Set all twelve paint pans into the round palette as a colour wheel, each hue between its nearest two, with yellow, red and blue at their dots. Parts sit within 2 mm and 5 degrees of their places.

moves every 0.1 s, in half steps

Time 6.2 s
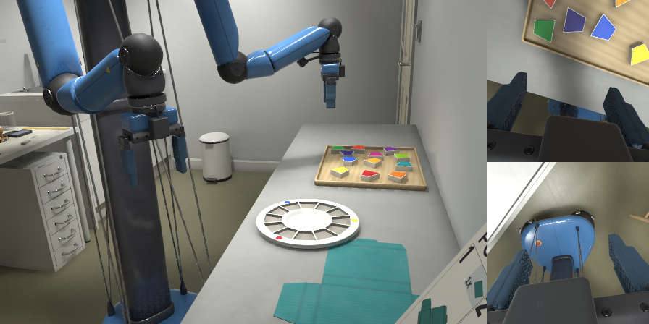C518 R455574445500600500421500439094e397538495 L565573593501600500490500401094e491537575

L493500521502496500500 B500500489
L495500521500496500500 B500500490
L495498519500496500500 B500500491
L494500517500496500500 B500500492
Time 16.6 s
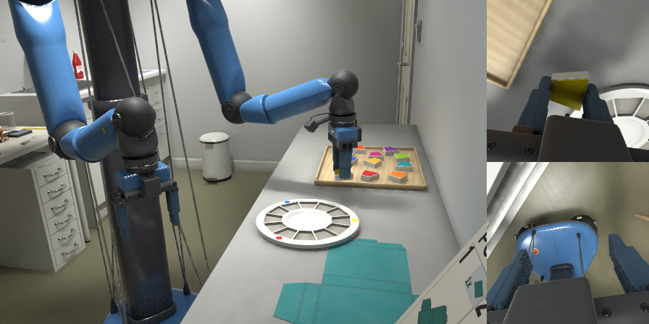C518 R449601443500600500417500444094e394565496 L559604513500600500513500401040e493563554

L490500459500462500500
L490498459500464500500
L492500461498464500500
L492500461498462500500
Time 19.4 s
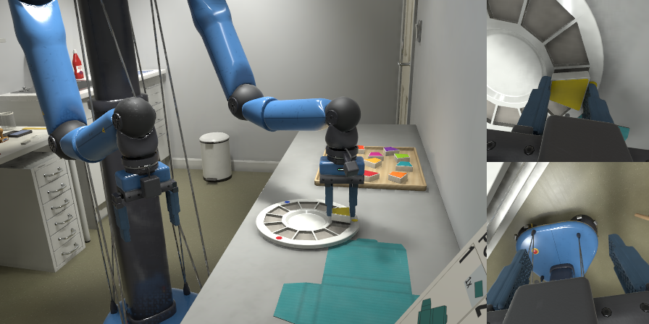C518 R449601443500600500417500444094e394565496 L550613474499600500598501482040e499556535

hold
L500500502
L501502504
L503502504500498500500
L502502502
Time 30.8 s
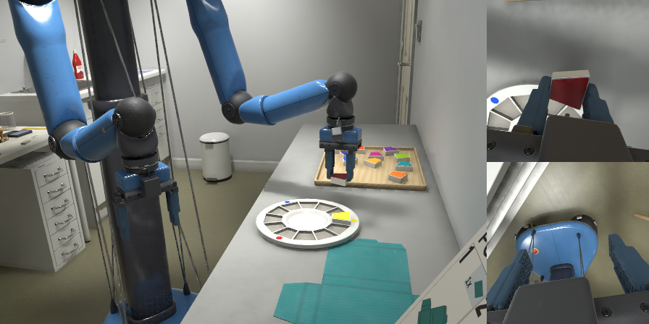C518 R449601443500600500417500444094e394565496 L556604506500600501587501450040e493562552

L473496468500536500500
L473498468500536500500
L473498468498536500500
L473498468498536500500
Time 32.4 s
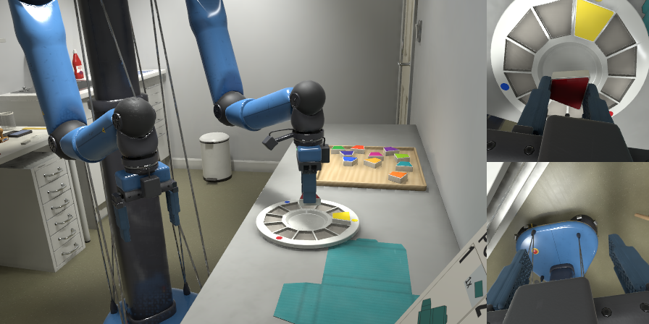C518 R449601443500600500417500444094e394565496 L532603478500600500491501400040e489561543

L473500469498536500500
L473498469498536500500
L475498467500536500500
L475500467500534500500
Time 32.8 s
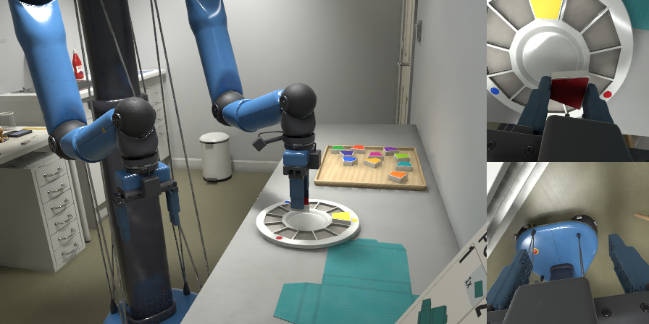C518 R449601443500600500417500444094e394565496 L526603471500600500464500407040e488561540

L478500471500532500500
L478500475500528500500
L481500479500526500500
L483500482500522500500
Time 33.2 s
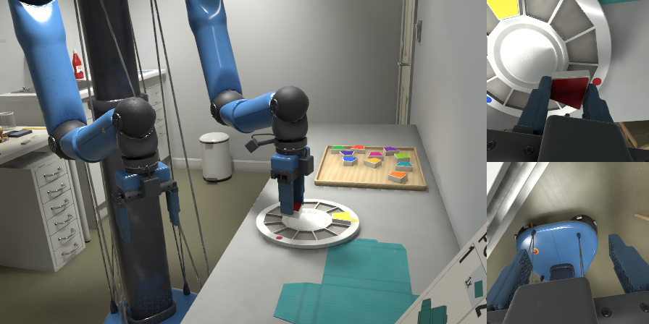C518 R449601443500600500417500444094e394565496 L522604466501600500447501415040e487559536

L486500486498518500500
L488500488498514500500
L491502491500510500500
L495510493500508500500
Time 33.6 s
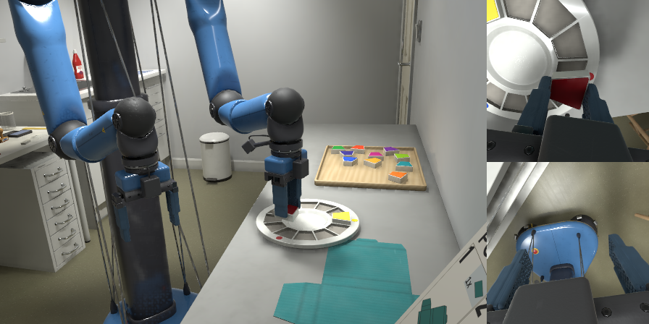C518 R449601443500600500417500444094e394565496 L519604463501600500437500422040e487559535

L497518494
L500524498500502500500
L500526500
L498524500
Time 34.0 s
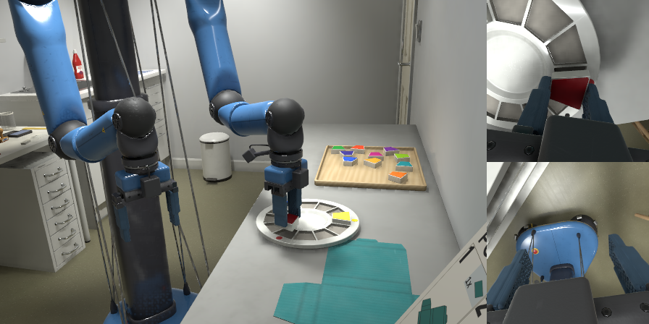C518 R449601443500600500417500444094e394565496 L519610463500600500436500423040e487559535

L498520500
L498514500
L500506500
hold
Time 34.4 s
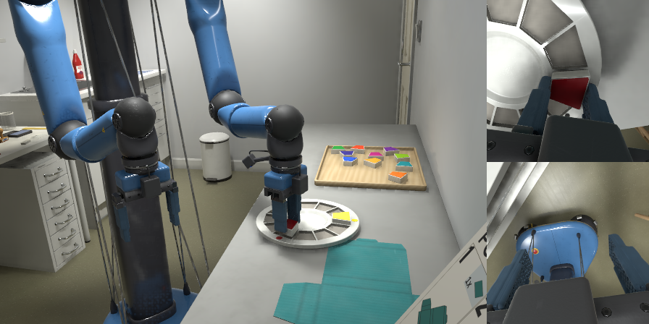C518 R449601443500600500417500444094e394565496 L519613462500600500436500423040e486559535

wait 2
L498500502
L498502502
L498504502500502500500
L498504502
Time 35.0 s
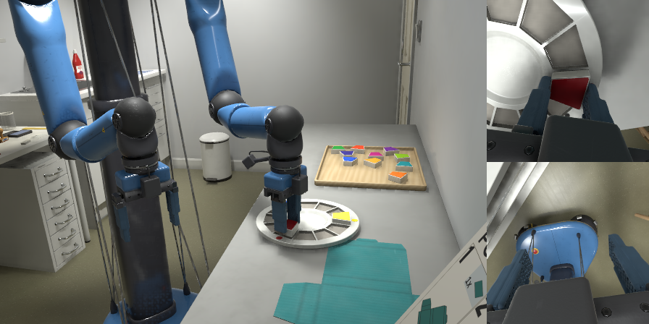C518 R449601443500600500417500444094e394565496 L519613463500600500435500424040e486559536

hold
L500502500
hold
hold
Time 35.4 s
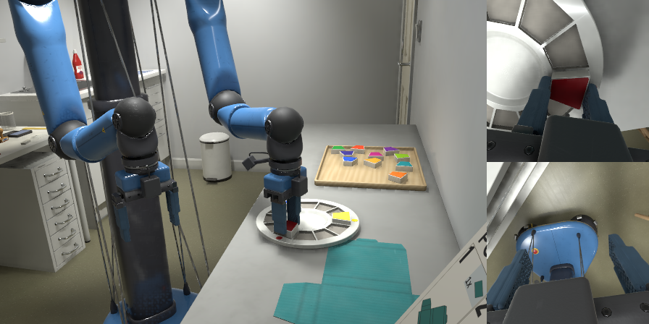C518 R449601443500600500417500444094e394565496 L519614463500600500435500424040e486559536

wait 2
L498500502
hold
L498500500
hold
L500502500
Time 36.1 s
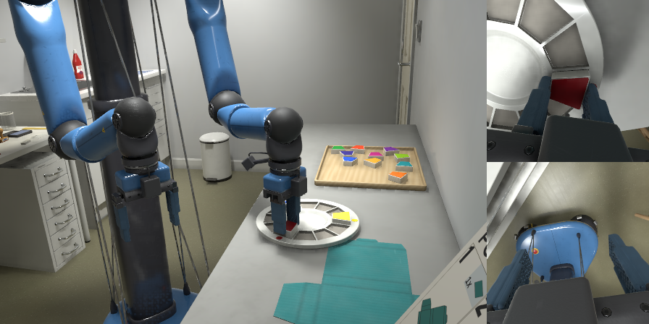C518 R449601443500600500417500444094e394565496 L518614463500600500435500424040e486560536

L500506500
L500506500
L500504498
L502504498
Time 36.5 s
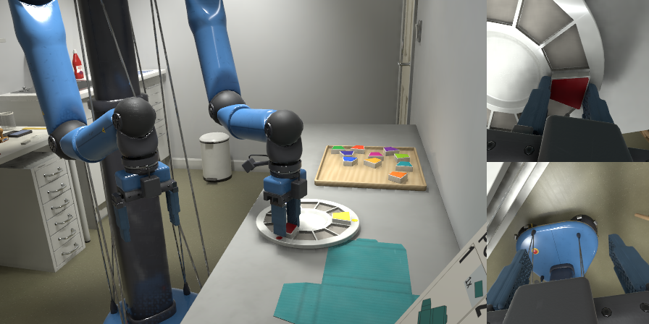C518 R449601443500600500417500444094e394565496 L518615463500600500435500424040e486560536

hold
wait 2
L500500500500500500515
L500500500500500500509
hold
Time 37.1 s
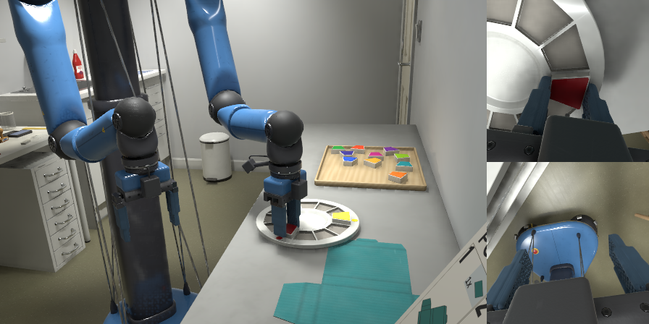C518 R449601443500600500417500444094e394565496 L518616463500600500435500424043e486559536

hold
hold
hold
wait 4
L500496500
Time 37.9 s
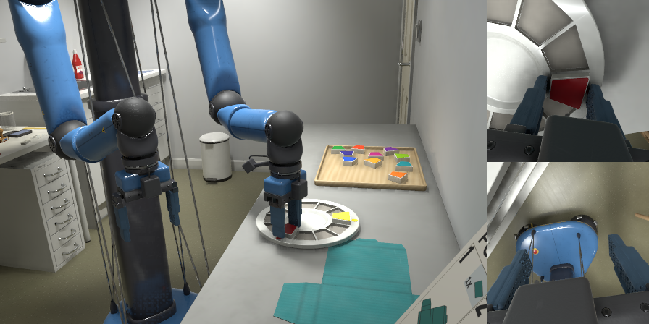C518 R449601443500600500417500444094e394565496 L518616463500600500435500424049e486559536

L500492500
L500480500
L500470502
L500464502
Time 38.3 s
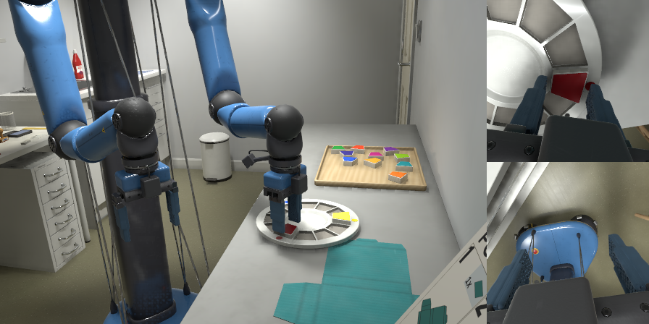C518 R449601443500600500417500444094e394565496 L518612463500600500435500424049e486559536

L503466504
L506476511500498500500
L511488523
L517494536500498500500
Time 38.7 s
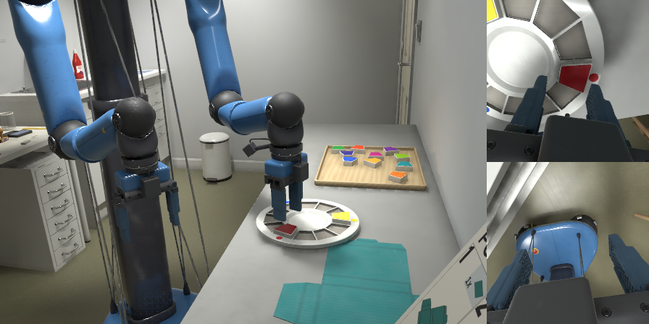C518 R449601443500600500417500444094e394565496 L520606465500600500436500423049e486560537

L523496549500496500500
L529500562500494500500
L534502570500494500500
L539502575502494500500
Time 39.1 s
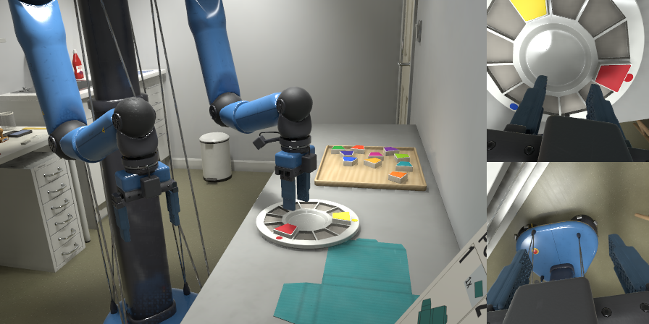C518 R449601443500600500417500444094e394565496 L526606478500600499439500421049e486563545

L540500579502494500500
L540500579500494500500
L540500579500494500500
L540502579502494500500
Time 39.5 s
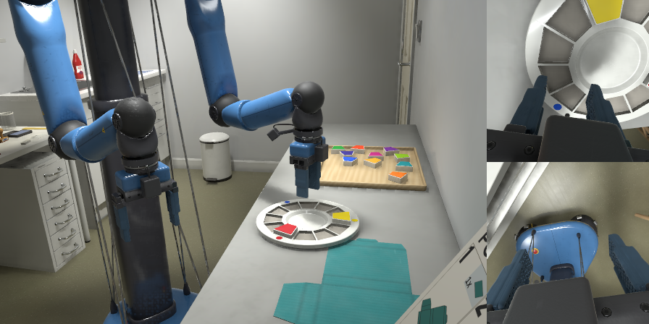C518 R449601443500600500417500444094e394565496 L536606495500600499442499418049e484564554

L540502579502494498500
L540500579502494498500
L540498579502494500500
L540498579500494500500
